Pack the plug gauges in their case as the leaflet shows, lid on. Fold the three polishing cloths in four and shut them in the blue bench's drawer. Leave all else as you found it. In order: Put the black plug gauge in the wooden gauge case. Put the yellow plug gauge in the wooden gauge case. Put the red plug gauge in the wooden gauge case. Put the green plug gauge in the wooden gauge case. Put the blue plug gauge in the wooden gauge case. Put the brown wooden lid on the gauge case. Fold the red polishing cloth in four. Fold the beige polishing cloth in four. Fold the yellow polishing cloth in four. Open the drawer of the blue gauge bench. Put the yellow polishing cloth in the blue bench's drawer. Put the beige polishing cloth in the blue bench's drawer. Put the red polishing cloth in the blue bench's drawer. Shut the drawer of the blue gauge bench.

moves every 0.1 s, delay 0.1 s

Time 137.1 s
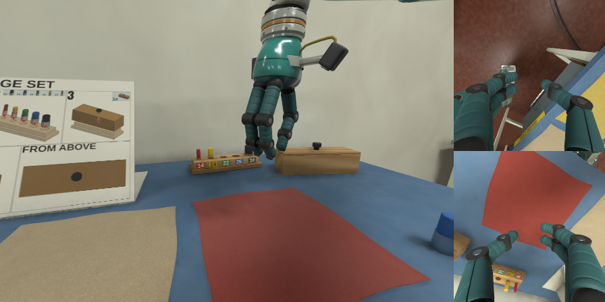C514 R522516319500600500430500428036t500473646i512526647m488526647e597452323 L405523195500600500429500570038t500528646i512473647m488473646e407491125 E454514

B497531467
B497533465
B497534463
B497535462
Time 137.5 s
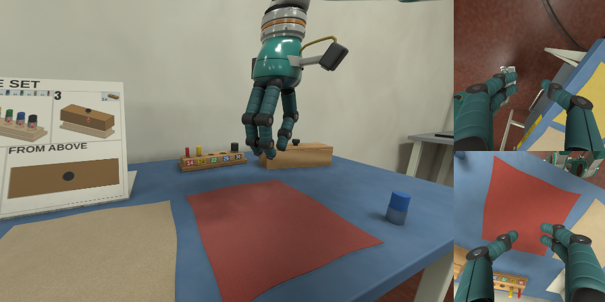C514 R522516319500600500430500428036t500473646i512526647m488526647e597452324 L405523195500600500429500570038t500528646i512473647m488473646e407491125 E454514

B497537461
B497538459
B497539458
B496539458
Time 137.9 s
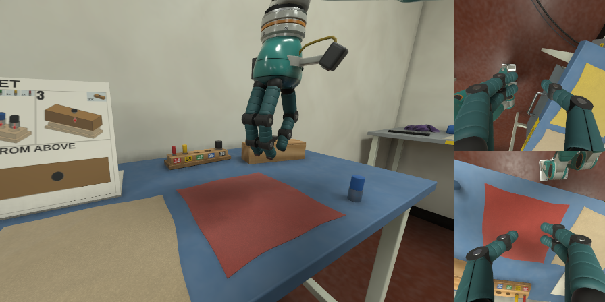C514 R522516319500600500430500428036t500473646i512526647m488526647e597452324 L405523195500600500429500570038t500528646i512473647m488473646e408491126 E454514

B496539458
B497539457
B497540457
B497540458
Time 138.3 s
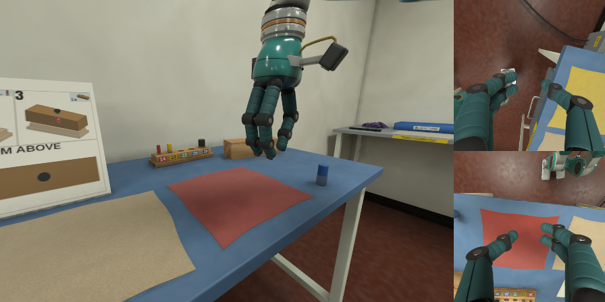C514 R522516319499600500430500428036t500473646i512526647m488526647e597452323 L405523195500600500429500570038t500528646i512473647m488473646e407491125 E454514

B496539458
B496538459
B497537460
B497536461
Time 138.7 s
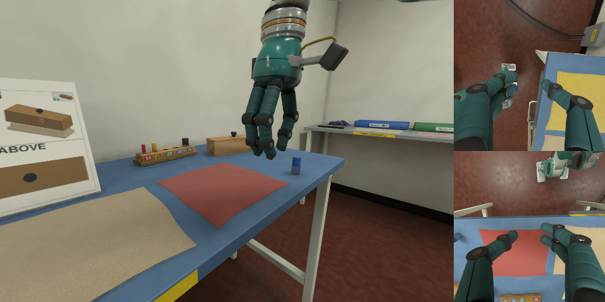C514 R522516319499600500430500428036t500473646i512526647m488526647e596452324 L405523195500600500429500570038t500528646i512473647m488473646e407491126 E454514

R499500501 B497535462
B497534464
B497532466
B497530468
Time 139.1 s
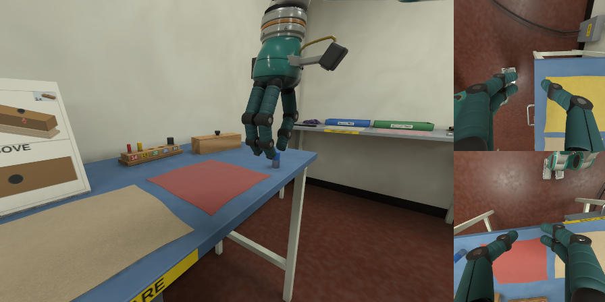C514 R522516319500600500430500428036t500473646i512526647m488526647e597452324 L405523195500600500429500570038t500528646i512473647m488473646e408491126 E454514

B497528469
B497526472
B498523475
B498521478
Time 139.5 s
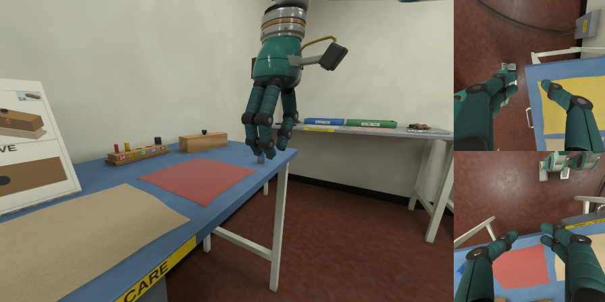C514 R522516319500600500430500428036t500473646i512526647m488526647e597452324 L405523195500600500429500570038t500528646i512473647m488473646e408491126 E454514

B498518480
B498516483
B498513486
B499510489
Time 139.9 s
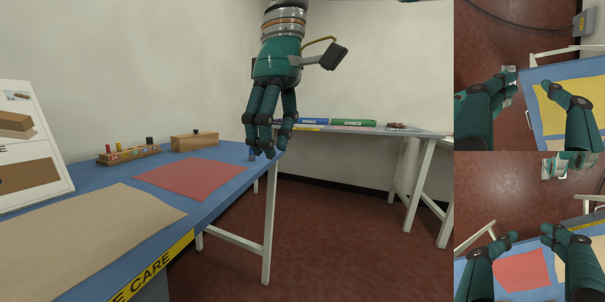C514 R522516319500600500430500428036t500473646i512526647m488526647e597452324 L405523195500600500429500570038t500528646i512473647m488473646e408491126 E454514

B499507492
B499505495
hold
B499502496
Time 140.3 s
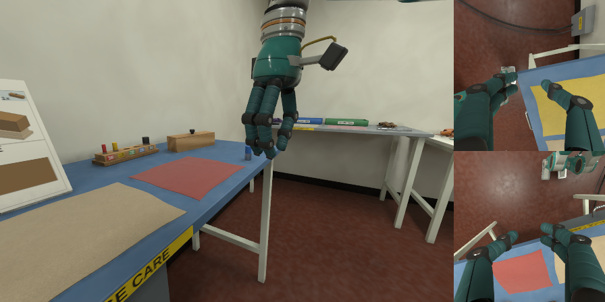C514 R522516319500600500430500428036t500473646i512526647m488526647e597452324 L405523195500600500429500570038t500528646i512473647m488473646e408491126 E454514

B496505489
B492509481
B489513474
B486517468
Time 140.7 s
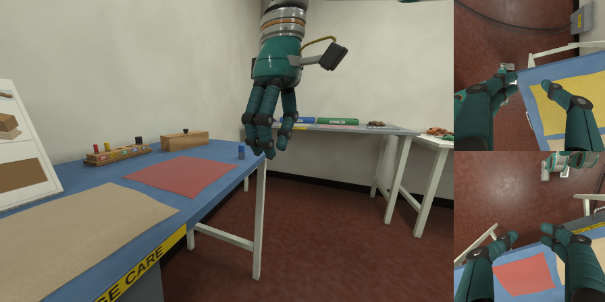C514 R522516319500600500430500428036t500473646i512526647m488526647e596452323 L405523195500600500429500570038t500528646i512473647m488473646e408491125 E454514

B483521461
B481524455
B479527449
B477530444
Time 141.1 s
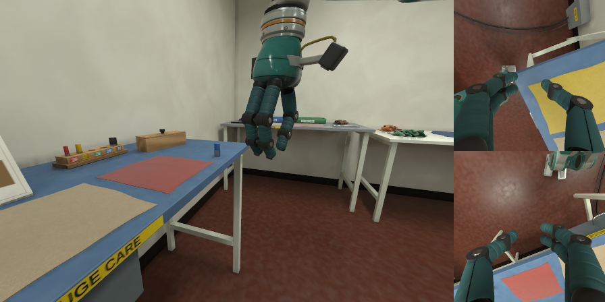C514 R522516319500600500430499428036t500473646i512526647m488526647e597452323 L405523195500600500429500570038t500528646i512473647m488473646e407491125 E454514

B475532439
B474534435
B472536431
B471538428
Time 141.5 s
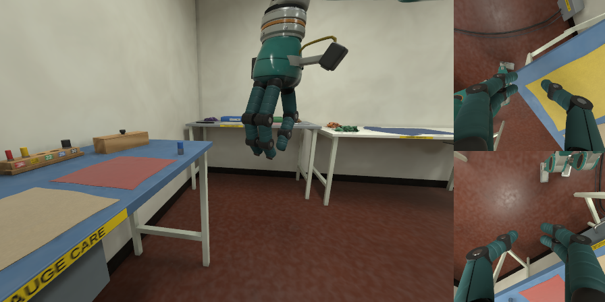C514 R522516319499600500430499428036t500473646i512526647m488526647e597452323 L405523195500600500429500570038t500528646i512473647m488473646e407491125 E454514

B470540426
B470541424
B470541423
B469541423
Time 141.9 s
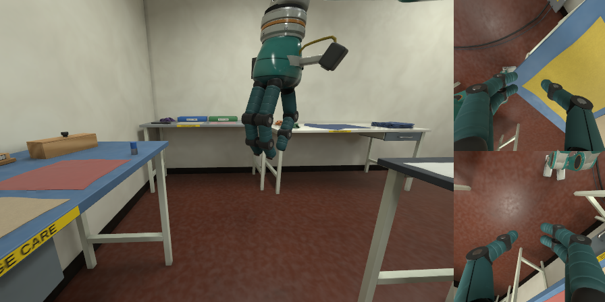C514 R522516319499600500430499428036t500473646i512526647m488526647e597452324 L405523195500600500429500570038t500528646i512473647m488473646e407491126 E454514

B469540424
B470540425
B471539427
B472537430
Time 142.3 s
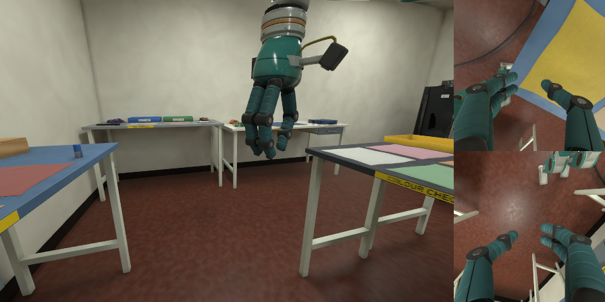C514 R522516319499600500430499428036t500473646i512526647m488526647e596452324 L405523195500600500429500570038t500528646i512473647m488473646e407491126 E454514

B473535433
B474534436
B476531440
B478528446
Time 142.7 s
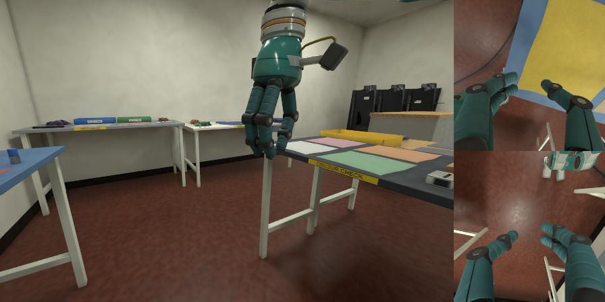C514 R522516319499600500430500428036t500473646i512526647m488526647e596452324 L405523195500600500429500570038t500528646i512473647m488473646e407491126 E454514

B480525452
B482522458
B485519464
B488515470
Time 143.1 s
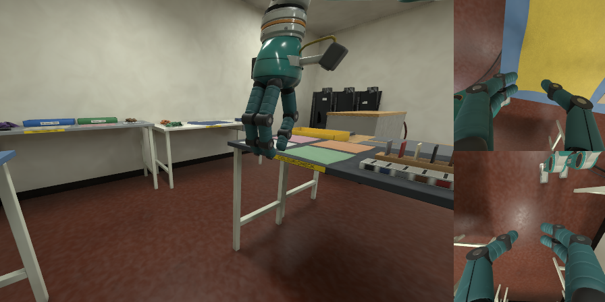C514 R522516319499600500430500428036t500473646i512526647m488526647e597452324 L405523195500600500429500570038t500528646i512473647m488473646e407491126 E454514

B490512477
B493508484
B496504492
hold
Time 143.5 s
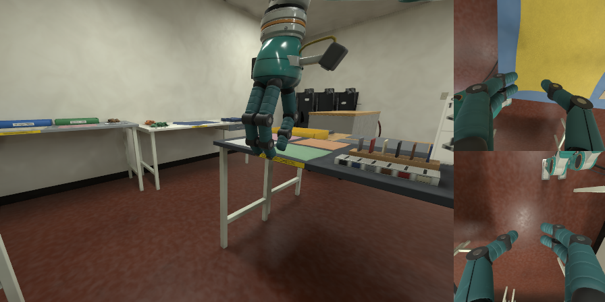C514 R522516319500600500430500428036t500473646i512526647m488526647e597452324 L405523195500600500429499570038t500528646i512473647m488473646e408491126 E454514

hold
hold
hold
hold
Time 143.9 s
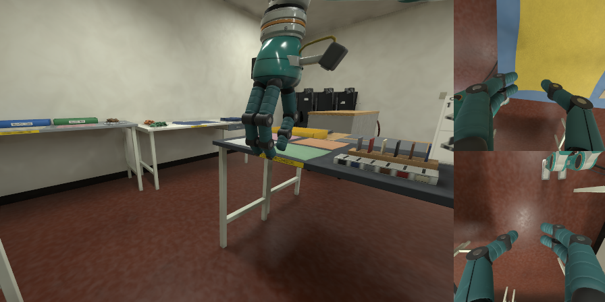C514 R522516319500600500430500428036t500473646i512526647m488526647e597452324 L405523195500600500429500570038t500528646i512473647m488473646e408491125 E454514

E506500
E523500
E550500
E581500
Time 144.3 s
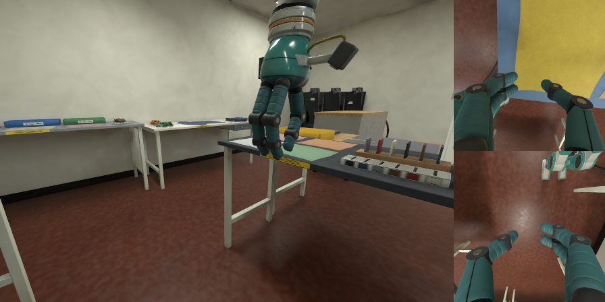C514 R529516317500600500424500434036t500473646i512526647m488526647e604452315 L403523204500600500435500576038t500528646i512473647m488473646e399491134 E459514

E610500
E634500
E651500
E660500
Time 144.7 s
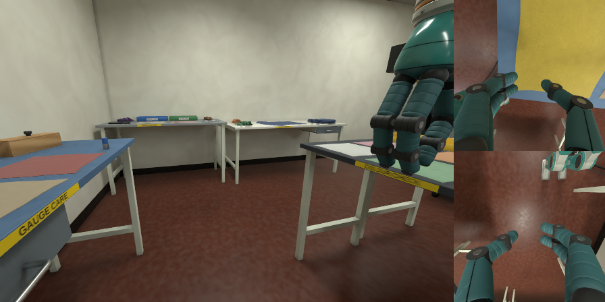C514 R572516291500600500402500482036t500473646i512526647m488526647e636452251 L406523257500600500482500598038t500528646i512473647m488473646e367491199 E490514

E661500
E653500
E637500
E614500
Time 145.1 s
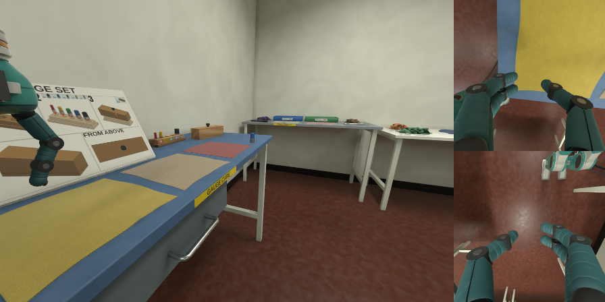C514 R597516233500600500412500547036t500473646i512526647m488526647e623452163 L447523311500600500548500588038t500528646i512473647m488473646e380491289 E528514

E585500
E552500
hold
hold
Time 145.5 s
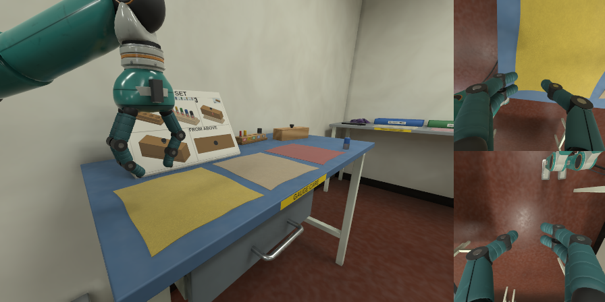C514 R596516205500600500429500571036t500473646i512526647m488526647e599452130 L474523323500600500571500570038t500528646i512473647m488473646e404491322 E545514

hold
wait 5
B500501500
B500502500
B500503500
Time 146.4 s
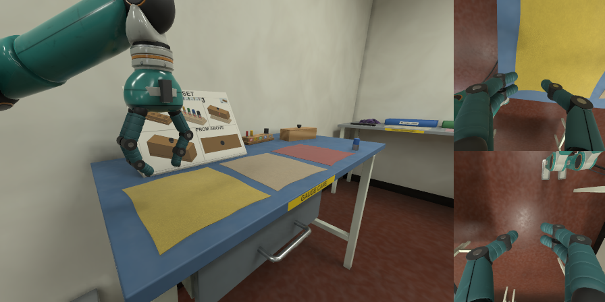C514 R595516204500600500430500572036t500473646i512526647m488526647e598452130 L475523324500600500572500569038t500528646i512473647m488473646e405491323 E546514

B500504500
B500505501
B500506501
B501506500
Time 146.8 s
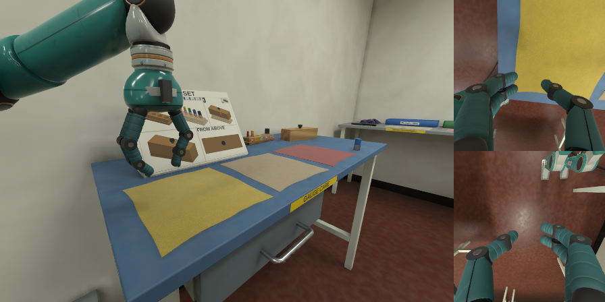C514 R595516204500600500430500572036t500473646i512526647m488526647e598452130 L475523324500600500572500569038t500528646i512473647m488473646e404491324 E546514

B501507500
B500508500
B500509501
B500509501
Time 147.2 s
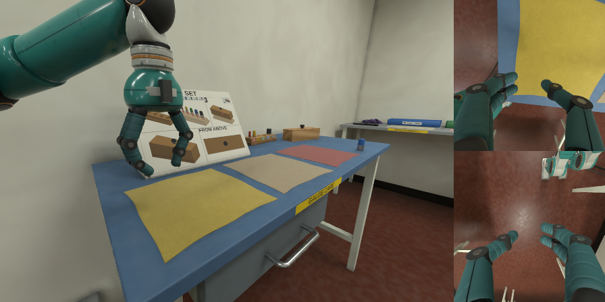C514 R595516204500600500430500572036t500473646i512526647m488526647e598452130 L475523324500600500572500569038t500528646i512473647m488473646e404491324 E546514

B500509500
B500510500
B500510501
B500510501
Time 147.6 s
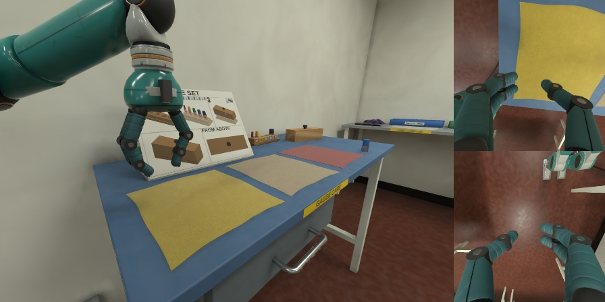C514 R595516204500600500430500572036t500473646i512526647m488526647e598452130 L475523324500600500572500569038t500528646i512473647m488473646e404491324 E546514

B500511500
B500511500
B501511501
B501510501
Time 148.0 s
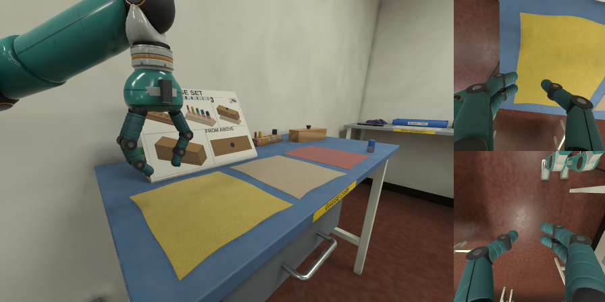C514 R595516204500600500430500572036t500473646i512526647m488526647e598452130 L475523324500600500572500569038t500528646i512473647m488473646e404491324 E546514

B500510500
B500510500
B500510501
B500510501
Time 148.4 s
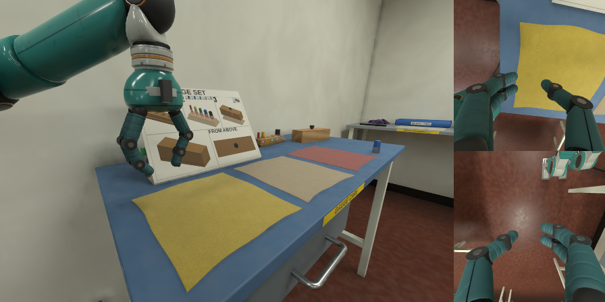C514 R595516204500600500430500572036t500473646i512526647m488526647e598452130 L475523324500600500572499569038t500528646i512473647m488473646e404491324 E546514

B500509500
B500508500
B500508501
B500508501
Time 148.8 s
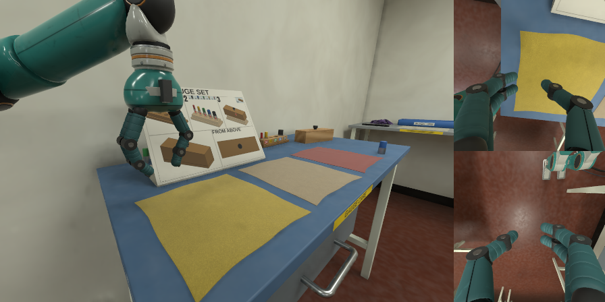C514 R595516204500600500430500572036t500473646i512526647m488526647e598452130 L475523324500600500572500569038t500528646i512473647m488473646e404491324 E546514

B500507500
B500505500
B501504500
B501504500
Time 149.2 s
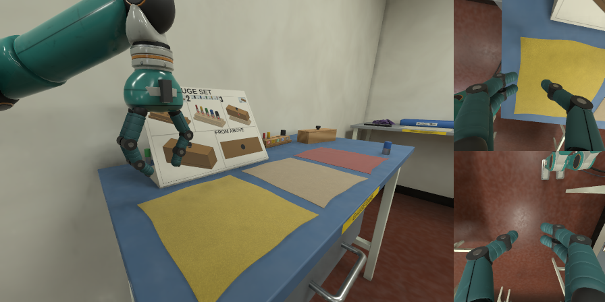C514 R595516204500600500430500572036t500473646i512526647m488526647e598452129 L475523324500600500572500569038t500528646i512473647m488473646e405491323 E546514

B500503500
B500502500
hold
hold
